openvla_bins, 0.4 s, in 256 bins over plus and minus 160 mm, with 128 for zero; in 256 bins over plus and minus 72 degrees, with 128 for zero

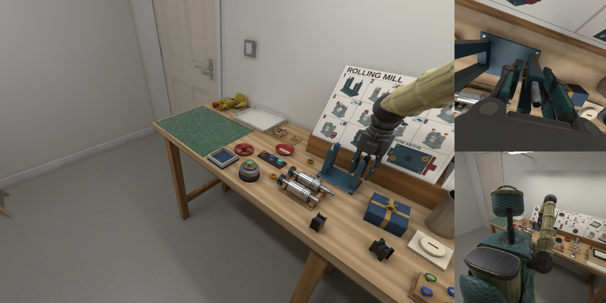R 471 64 743, 0 82 58, 69 42 -59, 38. Base. Head 32 35. Camera 567, 0 -81 -58

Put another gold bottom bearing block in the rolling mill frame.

129 83 97 128 128 128 86 128 128 128 128 128
